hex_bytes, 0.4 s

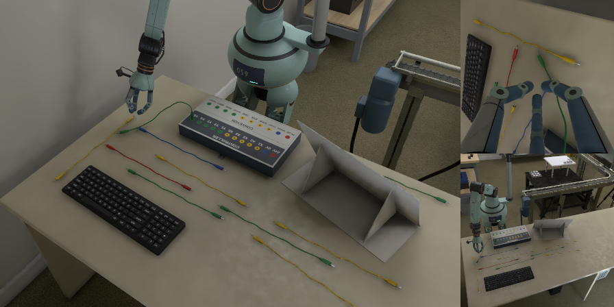R -361 1046 1258, -31 89 -35, 60 47 65, 16, tips 0 -16 147, 14 8 147, -15 8 147. Base. Camera 1147, 0 71 70, 100 0 0

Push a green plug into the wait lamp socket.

8CB83F98494D8A8904E24800800800800800800800800800800800800
